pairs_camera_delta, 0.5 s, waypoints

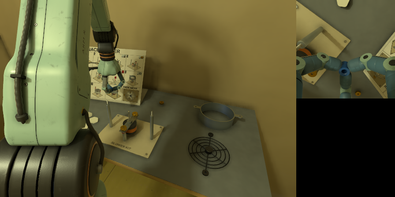R -164 -35 761, -1 85 53, 27 -51 82, 10, tips 0 -15 132, 10 6 131, -11 6 131. Base. Camera 526, 0 -85 -53

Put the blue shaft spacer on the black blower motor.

position x=+80 y=+60 z=-88 rotation rx=-0.4 ry=-15.4 rz=-9.7 grip=-10 thumb thumb_x=+0 thumb_y=+4 thumb_z=-2 index index_x=-6 index_y=-3 index_z=-4 middle middle_x=+6 middle_y=-3 middle_z=-3 | base forward=+0 left=+0 turn_left=+0.0
